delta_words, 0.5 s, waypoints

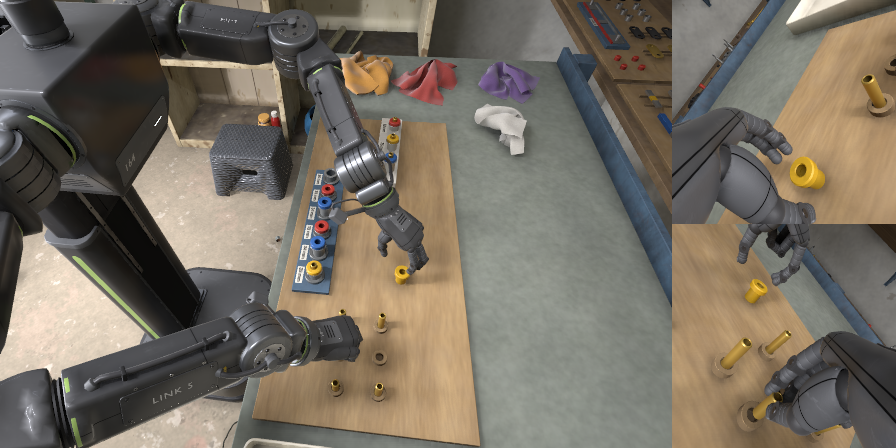R -5 619 231, 9 99 4, 93 -10 36, 2, tips 12 32 104, 22 47 106, 4 44 104, -9 35 47, -18 35 43. L 106 607 391, 2 100 -2, -81 3 59, 47, tips 13 -10 105, 20 -69 106, 5 -69 106, -8 -33 56, -17 -33 50. Base. Camera 1539, -2 79 62, 100 2 0

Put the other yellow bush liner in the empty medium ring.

R away 1 tipaway 0 close 2t504514495i496488495m501499499r500500500l501499500 L right 12 down 8 near 12 tipnear 1 tipright 1 close 1t500499500i500500500m500500500l500500500 B500500500
